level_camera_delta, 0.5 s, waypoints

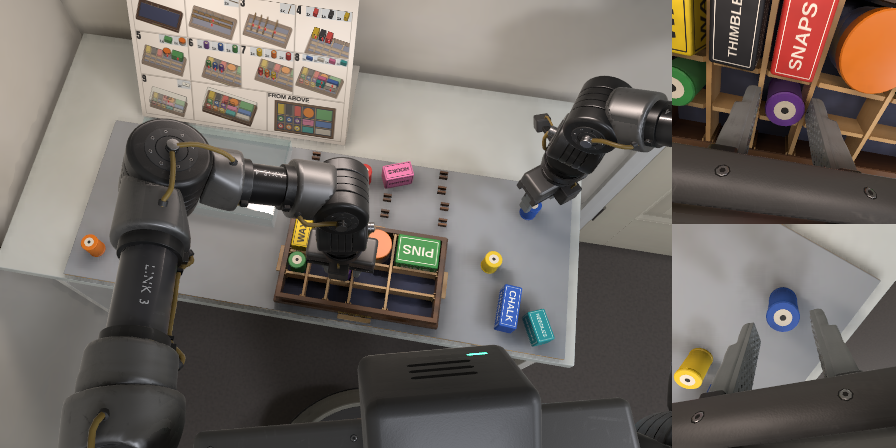R 352 1034 440, 0 100 0, 87 0 49, 44. L -1 1057 318, 0 100 0, 98 0 -18, 40. Base. Camera 1113, -1 93 36, 100 1 0

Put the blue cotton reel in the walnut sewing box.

L499467500 B500500500
